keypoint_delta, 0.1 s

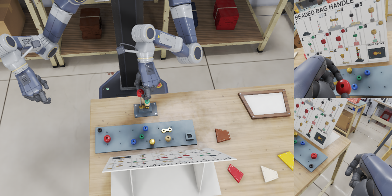R -377 898 609, 33 94 12, 35 0 -94, 27, tips 16 18 107, 16 76 107, 6 44 74, -10 40 66, -21 39 59. L -24 916 625, -26 95 -15, -48 1 88, 13, tips 17 -27 107, 17 -66 108, 7 -45 64, -10 -41 57, -22 -41 52. Base. Camera 1101, 0 83 55, 100 0 0

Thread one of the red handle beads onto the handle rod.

R500500500498500504502500496t500500500i499500500m500500499r500500499l501500499 L520485522503501503496501509t500498498i500504498m500500500r500500500l500500500 B500500500
